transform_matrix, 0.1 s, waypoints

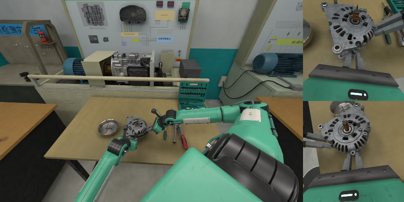R 509 -387 90, 56 34 -75, 52 -85 0, 13. L 521 -267 70, 35 -62 -71, -87 -49 0, 14. Camera 119 -61 734, 59 -52 -62, -67 -75 0
right matrix: 0.643 0.523 0.559 0.509 0.394 -0.852 0.344 -0.387 0.656 -0.001 -0.755 0.090; gripper: 0.013
left matrix: 0.345 -0.873 0.345 0.521 -0.617 -0.488 -0.617 -0.267 0.707 0.000 -0.707 0.070; gripper: 0.014

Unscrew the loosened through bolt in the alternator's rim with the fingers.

right matrix: 0.643 0.524 0.558 0.509 0.396 -0.852 0.343 -0.387 0.656 0.000 -0.755 0.089; gripper: 0.000
left matrix: 0.341 -0.878 0.335 0.522 -0.616 -0.478 -0.626 -0.269 0.710 0.007 -0.704 0.069
